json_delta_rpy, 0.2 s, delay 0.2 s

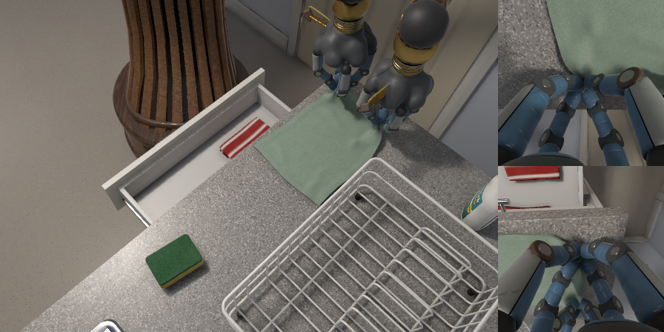R 519 502 334, 4 10 -99, 3 99 10, 5, tips 0 -13 179, 12 -1 179, -1 12 179, -17 0 176. L 620 598 336, -1 6 -100, -3 -100 -6, 10, tips 0 19 176, 13 2 178, 1 -11 179, -10 2 179. Camera 1208 284 1155, -49 0 -87, -2 100 1

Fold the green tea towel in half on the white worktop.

{"right": {"position": {"x": 9.2, "y": -8.9, "z": 14.1}, "rotation": {"roll": 5.1, "pitch": 0.4, "yaw": 0.5}, "grip": 0.00}, "left": {"position": {"x": 9.2, "y": -9.7, "z": 15.2}, "rotation": {"roll": 5.3, "pitch": 0.1, "yaw": 0.4}, "grip": 0.00}}
